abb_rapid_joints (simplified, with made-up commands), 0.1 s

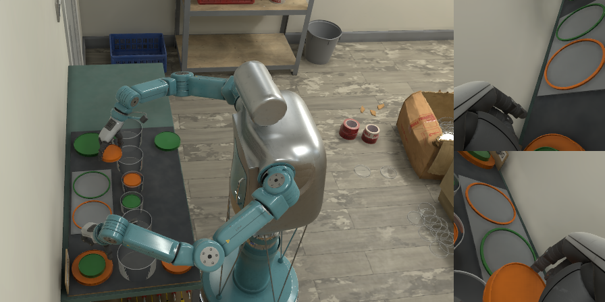R joints 71 44 -54 94 68 -68 4, 587 -203 95, 1 1 -100, 80 60 1, 54, tips 15 1 125, 15 95 126, 6 44 63. L joints 71 30 -40 67 68 -74 -25, 650 218 84, 0 -1 -100, -70 71 -1, 71, tips 15 12 123, 15 -104 124, 6 -43 74. Torso joints 268. Base. Camera 567 1257 1515, -20 -69 -69, -98 19 10
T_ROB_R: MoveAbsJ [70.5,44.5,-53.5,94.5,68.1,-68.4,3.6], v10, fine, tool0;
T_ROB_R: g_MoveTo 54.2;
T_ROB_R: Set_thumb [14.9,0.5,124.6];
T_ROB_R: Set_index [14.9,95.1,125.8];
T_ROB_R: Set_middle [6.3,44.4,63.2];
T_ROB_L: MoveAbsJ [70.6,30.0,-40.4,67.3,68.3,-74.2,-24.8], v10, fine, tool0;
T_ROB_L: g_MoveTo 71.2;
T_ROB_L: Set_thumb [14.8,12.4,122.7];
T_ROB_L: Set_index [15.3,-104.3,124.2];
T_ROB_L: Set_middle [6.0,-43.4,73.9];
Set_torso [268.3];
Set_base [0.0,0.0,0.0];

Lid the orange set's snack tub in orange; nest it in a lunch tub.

T_ROB_R: MoveAbsJ [69.7,42.4,-55.0,102.2,63.5,-70.5,12.2], v400, fine, tool0;
T_ROB_R: g_MoveTo 39.0;
T_ROB_R: Set_thumb [16.2,30.2,123.3];
T_ROB_R: Set_index [16.2,68.4,126.2];
T_ROB_R: Set_middle [6.3,44.5,63.0];
T_ROB_L: MoveAbsJ [70.4,29.0,-39.8,58.7,69.3,-71.1,-32.8], v400, fine, tool0;
T_ROB_L: g_MoveTo 71.1;
T_ROB_L: Set_thumb [14.9,12.3,123.3];
T_ROB_L: Set_index [15.3,-106.2,123.9];
T_ROB_L: Set_middle [6.0,-43.5,73.9];
Set_base [0.0,-0.2,0.0];
